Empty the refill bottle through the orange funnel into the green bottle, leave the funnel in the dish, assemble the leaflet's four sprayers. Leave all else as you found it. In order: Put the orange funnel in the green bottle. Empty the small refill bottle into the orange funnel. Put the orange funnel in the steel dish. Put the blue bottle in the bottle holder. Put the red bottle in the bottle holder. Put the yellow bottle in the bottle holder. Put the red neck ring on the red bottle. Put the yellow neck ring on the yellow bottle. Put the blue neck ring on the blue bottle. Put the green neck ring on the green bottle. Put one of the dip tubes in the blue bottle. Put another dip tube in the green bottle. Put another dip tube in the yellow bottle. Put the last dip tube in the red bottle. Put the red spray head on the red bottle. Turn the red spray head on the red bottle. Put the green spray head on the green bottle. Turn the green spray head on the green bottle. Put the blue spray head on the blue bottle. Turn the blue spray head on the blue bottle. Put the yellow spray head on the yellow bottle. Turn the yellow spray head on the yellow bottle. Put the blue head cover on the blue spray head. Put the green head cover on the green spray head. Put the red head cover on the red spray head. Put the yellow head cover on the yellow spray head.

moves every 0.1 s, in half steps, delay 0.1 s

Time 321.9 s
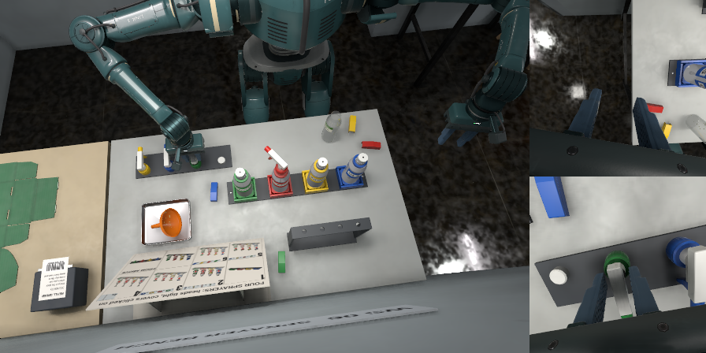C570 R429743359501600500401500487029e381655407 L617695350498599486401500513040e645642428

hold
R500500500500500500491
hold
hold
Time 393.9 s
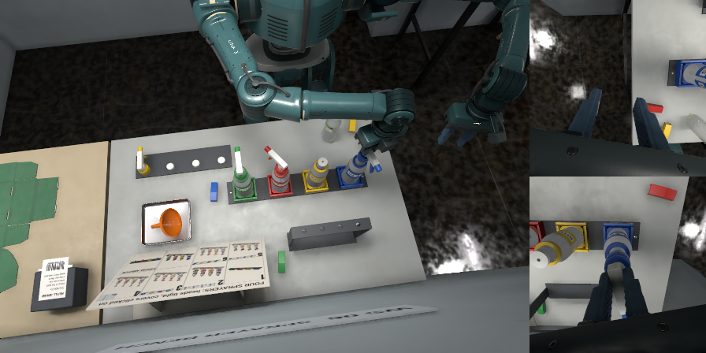C570 R561697345500600500593500536015e487647355 L617695350498599486401500513040e645641428

R500508500
R500508500
R500508500
R500508500
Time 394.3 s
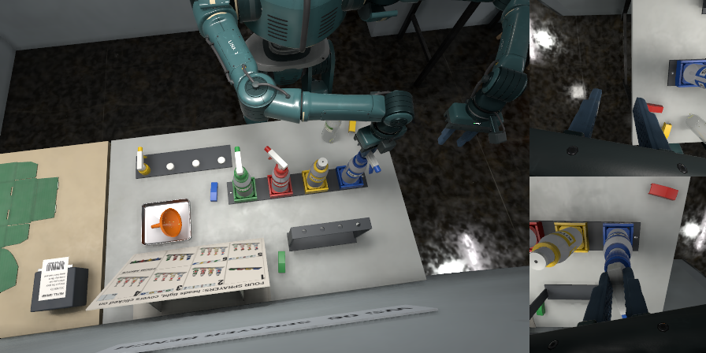C570 R561699345500600500593500536015e487647355 L617695350498599486401500513040e645641428

R500508500
R500508500
R500508500
R500508500
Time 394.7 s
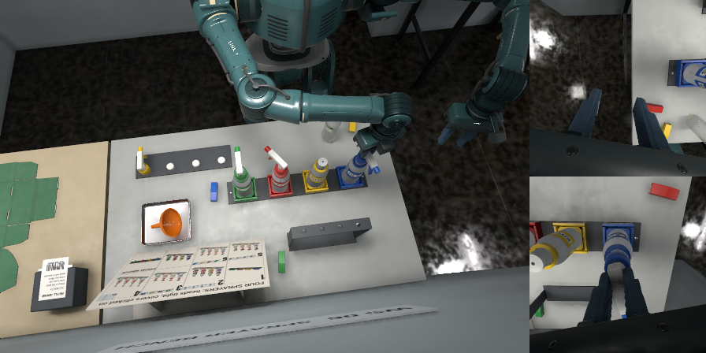C570 R561701345500600500593500536015e487648355 L617695350498599486401500513040e645641428

R500508500
R500508500
R500500500
hold
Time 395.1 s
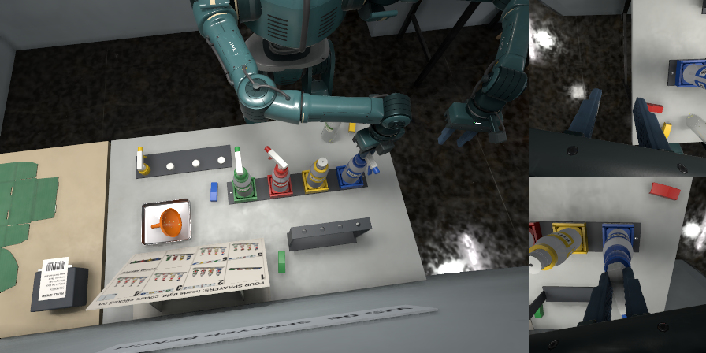C570 R561702345500600499593500536015e487649355 L617694350498599486401500513040e645641428

hold
hold
hold
hold
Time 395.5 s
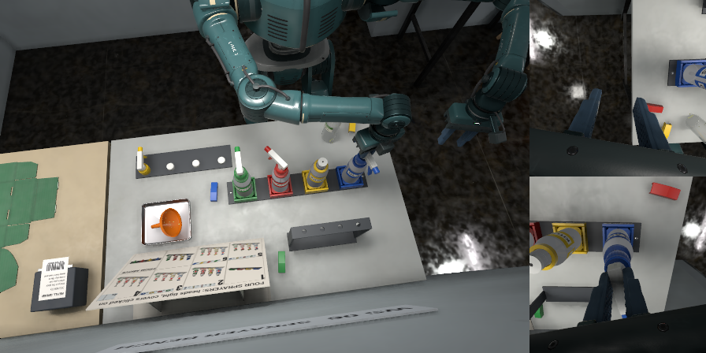C570 R561702345500600500593500536015e487649355 L617695350498599486401500513040e645641428

hold
hold
hold
hold
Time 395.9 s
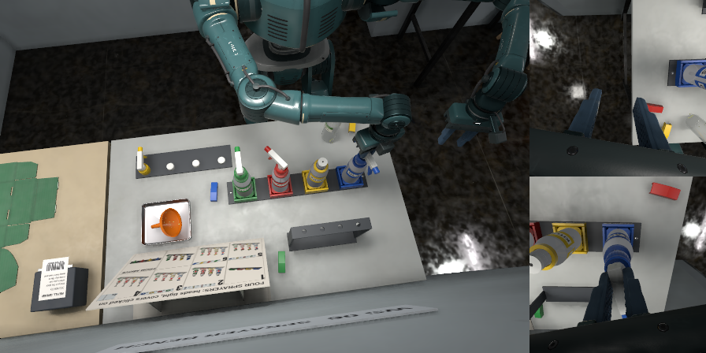C570 R561702345500600500593500536015e487649355 L617695350498599486401500513040e645641428

hold
hold
hold
R500502500502508500500
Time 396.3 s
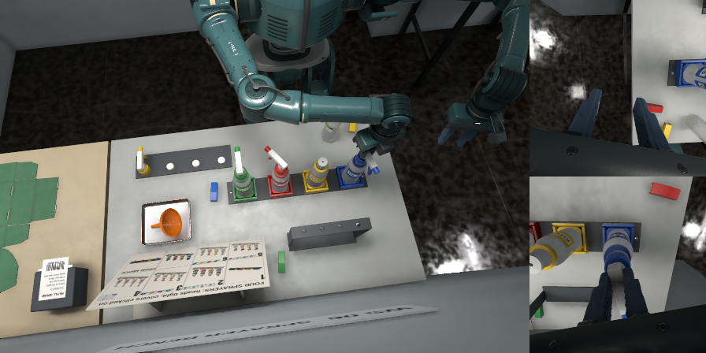C570 R561702345500600500593500536015e487649355 L617695350498599486401500513040e645641428

R500502498502520500500
R500504500500518500500
R500504500500510500500
R500504500500520500500
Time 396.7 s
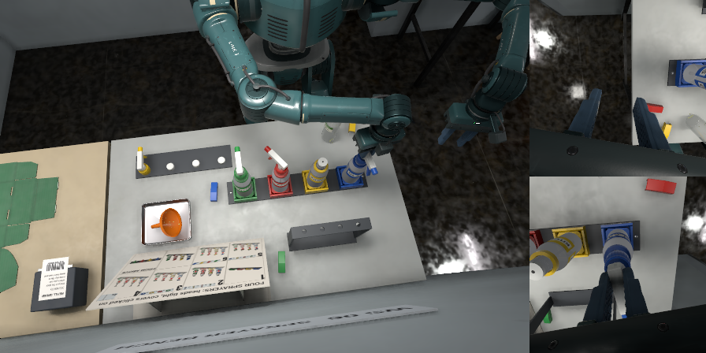C570 R561702345500600500596500527015e487649356 L617695350498599486401500513040e645641428

R500504500502540500500
R500504500500552500500
R500502500500556500500
R500504500500556500500
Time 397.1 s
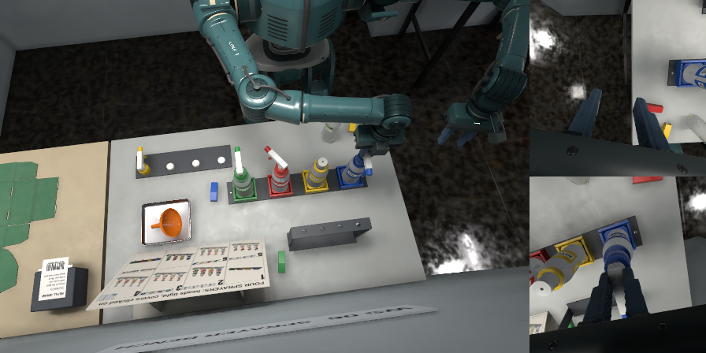C570 R561702345500600500600500498015e487649356 L617695350498599486401500513040e645641428

R500504500500556500500
R500502500500554500500
R500502500500556498500
R500504498500556498500
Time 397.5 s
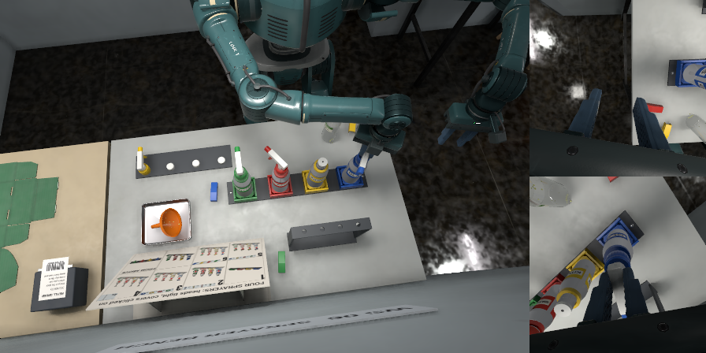C570 R561702345499600500591501459015e488649356 L617695350498599486401500513040e645641428

R500504498500556500500
R500502498500556500500
R500502500498556500500
R500504500498556498500
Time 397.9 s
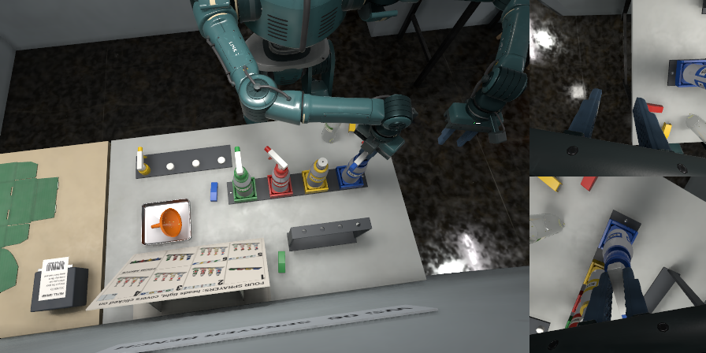C570 R561702345499600501567501426015e488649356 L617695350498599486401500513040e645641428

R500504498498554498500
R500502498500554500500
R500504498500556500500
R500504498498556500500
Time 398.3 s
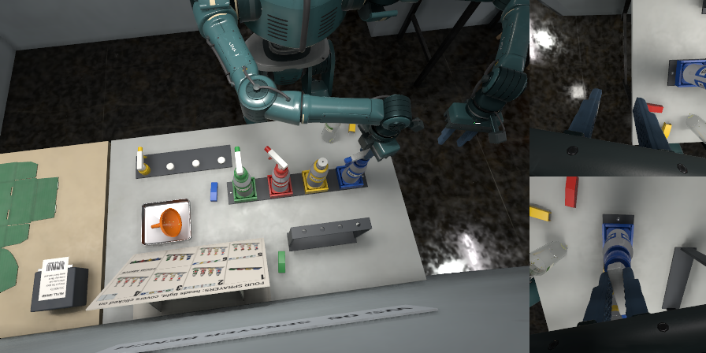C570 R561702345499600501532501405015e487650356 L617695350498599486401500513040e645641428

R500502498498556500500
R500502498498556500500
R500504498498556500500
R500504498498554500500
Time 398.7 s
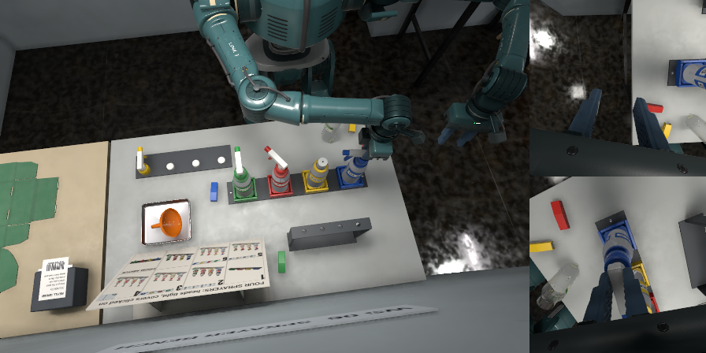C570 R561702346500600501492501400015e487650356 L617695350498599486401500513040e645641428

R501502496498554500500
R501502496498556500500
R501502496498556500500
R500502498498556500500
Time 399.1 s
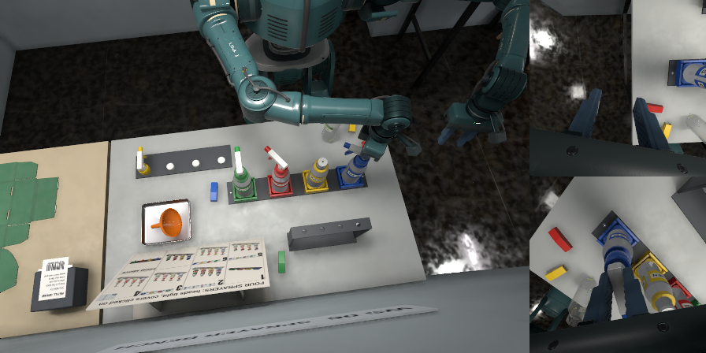C570 R562702346500600501453501412015e487650356 L617695350498599486401500513040e645641428

R500504498496556499500
R500502498496556501500
R501502496498556502500
R499502496498554500500
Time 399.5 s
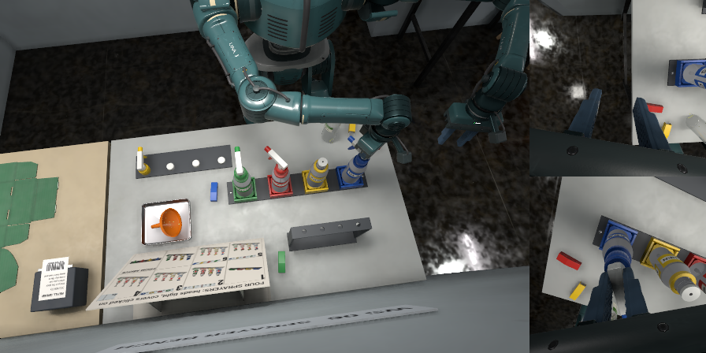C570 R562702346500600501422501438015e487651356 L617695350498599486401500513040e645641428

R499502496498554500500
R501502496498556502500
R500504498498556502500
R500502498496556501500
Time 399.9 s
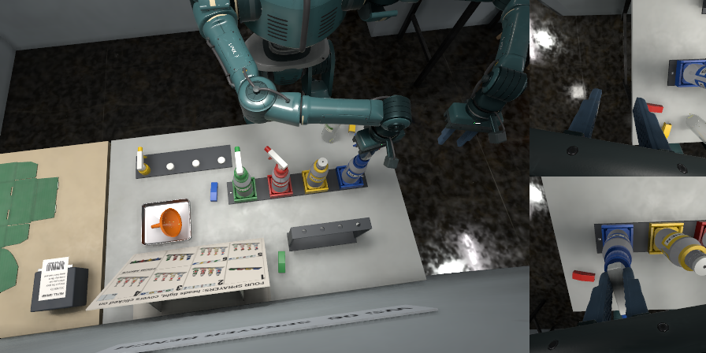C570 R562702345500600501404500473015e487651356 L617695350498599486401500513040e645641428

R498502498498556500500
R499502496498556502500
R498504498498554502500
R498504498498554502500
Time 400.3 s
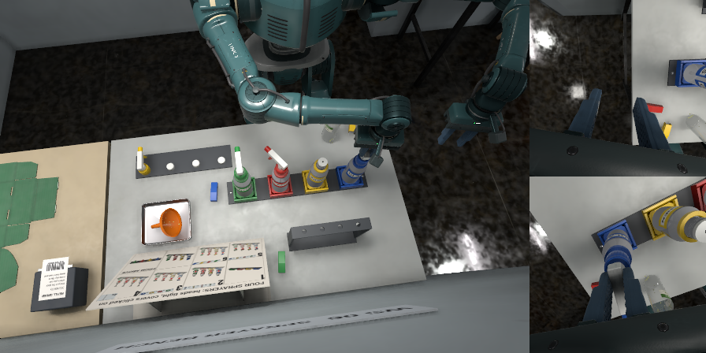C570 R562702345500600501401500514015e487651356 L617695350498599486401500513040e645641428

R498502498498556502500
R498502498498556502500
R498504498498556502500
R500504498498556502500
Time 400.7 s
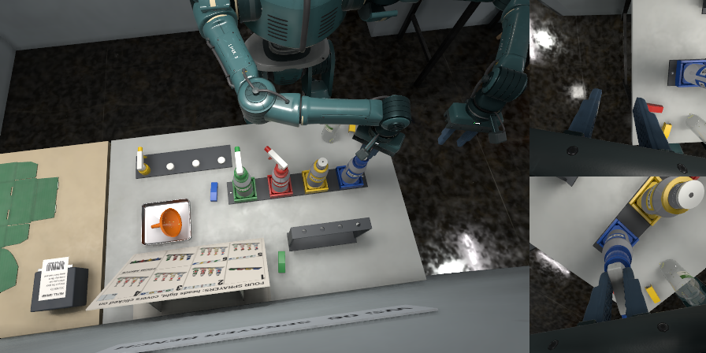C570 R562702345500600501414500552015e487652356 L617695350498599486401500513040e645641428

R498502498498556502500
R498502498498554502500
R498504498498554502500
R498504498500556502500
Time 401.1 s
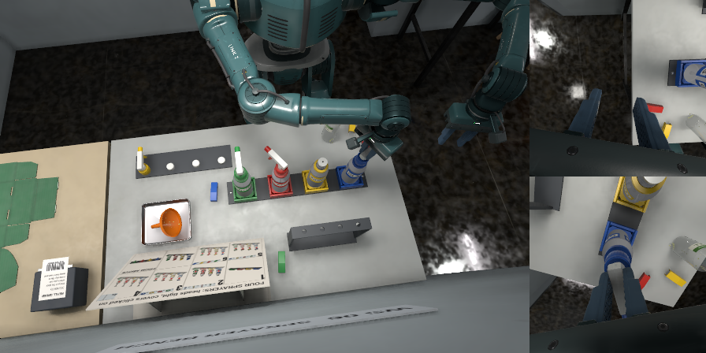C570 R562702345501600501442500581015e487652356 L617695350498599486401500513040e645641428

R498502498500554502500
R498502498500546502500
R498502500500534502500
R498502500498520502500
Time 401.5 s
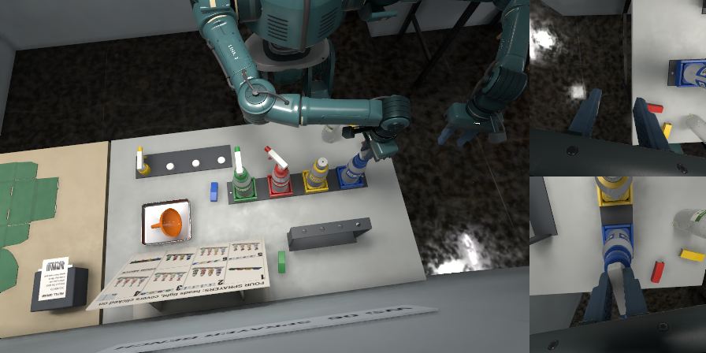C570 R562702345501600501475500597015e487653356 L617695350498599486401500513040e645641428

hold
R500502498500502502500
hold
hold
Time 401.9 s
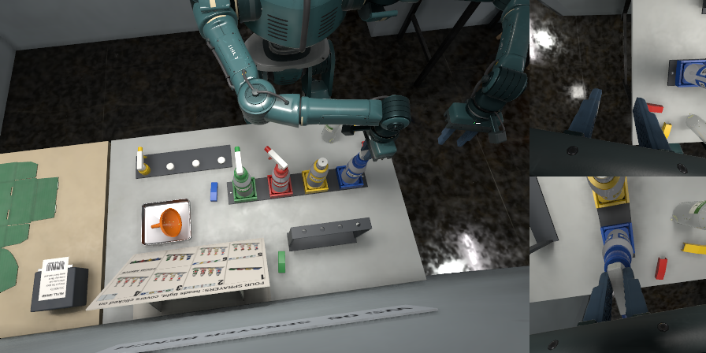C570 R562702345500600501481500598015e487653356 L617695350498599486401500513040e645641428

R498502500
hold
hold
hold
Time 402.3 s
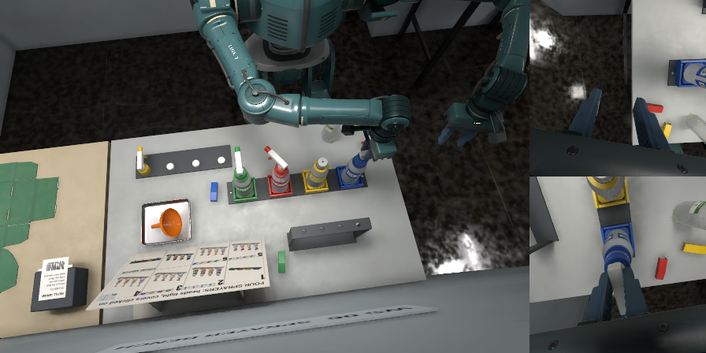C570 R562702345501600500481500598015e487653356 L617695350498599486401500513040e645641428

hold
hold
hold
hold
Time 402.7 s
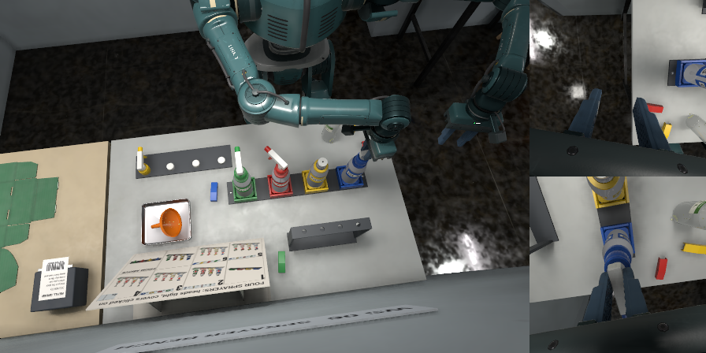C570 R562702345501600500481500598015e487653356 L617695350498599486401500513040e645641428

hold
hold
hold
hold
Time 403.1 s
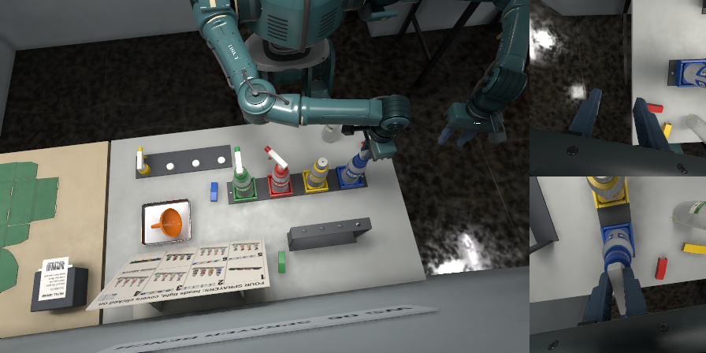C570 R562702345501600500481500598015e487653356 L617695350498599486401500513040e645641428

hold
hold
hold
hold
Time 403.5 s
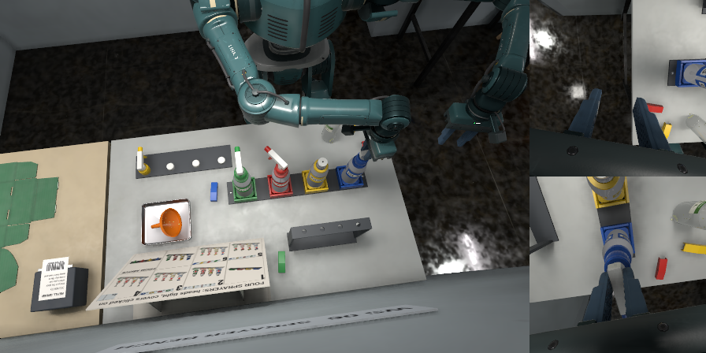C570 R562702345501600500481500598015e487653356 L617695350498599486401500513040e645641428

hold
hold
hold
hold
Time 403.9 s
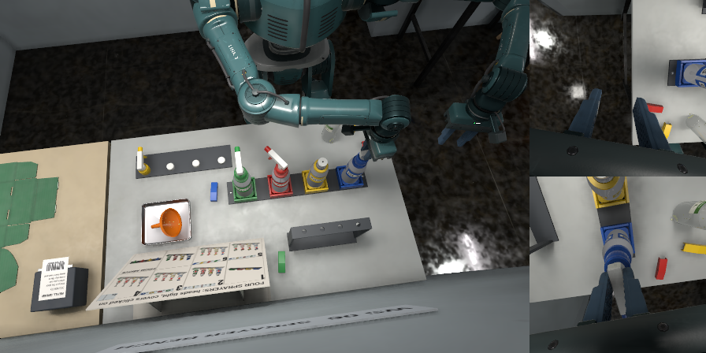C570 R562702345501600500481500598015e487653356 L617695350498599486401500513040e645641428

hold
hold
hold
hold
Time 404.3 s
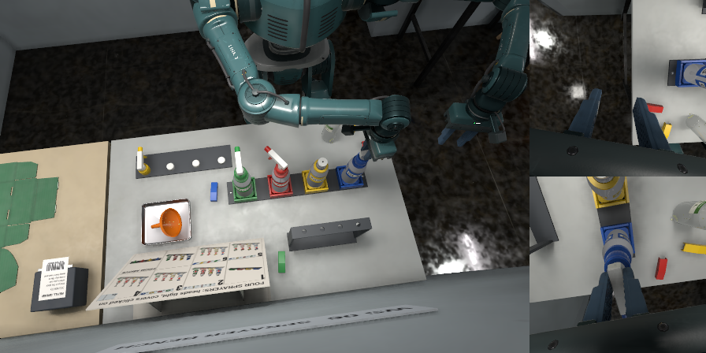C570 R562702345501600500481500598015e487653356 L617695350498599486401500513040e645641428

hold
hold
hold
hold
